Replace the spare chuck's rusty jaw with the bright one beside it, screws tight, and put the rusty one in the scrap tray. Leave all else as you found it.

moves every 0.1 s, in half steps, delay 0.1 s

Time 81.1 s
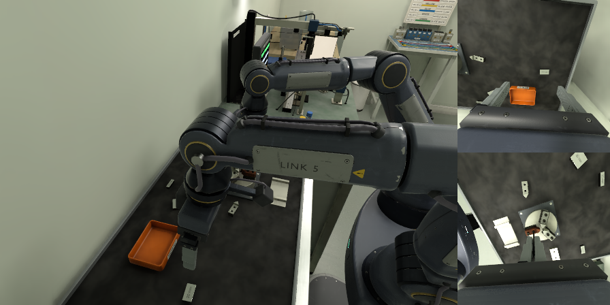C537 R516613396500600500412500548003e594551405 L488604322490599503473500404100e569536296

hold
R502498500
hold
hold
R502498500500454500500
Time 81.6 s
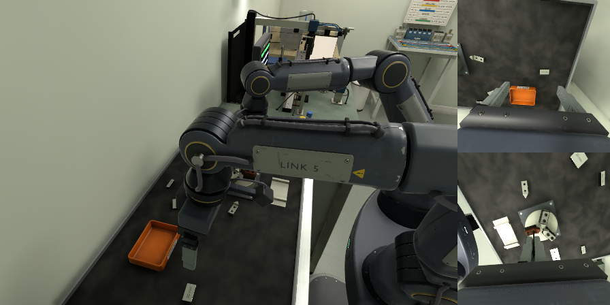C537 R516613396500600500412500548003e594551405 L488605322490599503473500404100e569536296

R502498500500410500500
R504498501500390500500
R504498501500390502500
R504498501500386502500
R502498500500388500500
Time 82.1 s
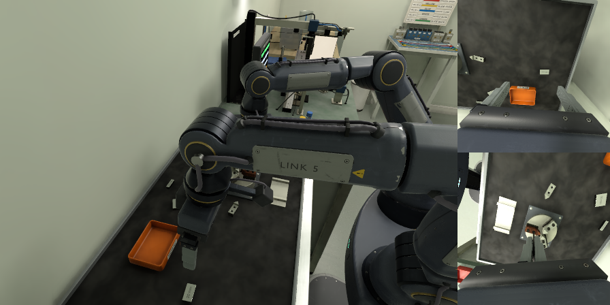C537 R516613396500600500405500468003e594552410 L488605322490599503473500404100e569536296

R502498500500390500500
R502498500500390500500
R502498500500388500500
R502498500500386500500
R502498500500390502500
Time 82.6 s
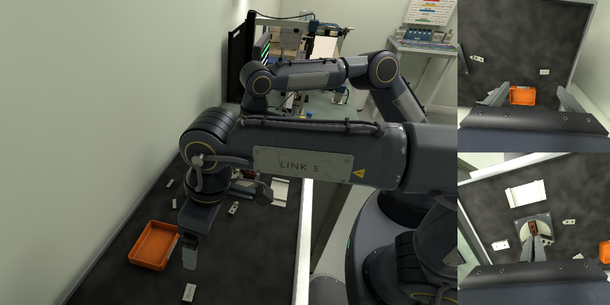C537 R516613396501600500478501402003e592554414 L488604322490599503473500404100e569536296

R502498500500388502500e494512525
R502498500500388502500
R502498500498386500500
R502498500500390500500
R502498500500388502500
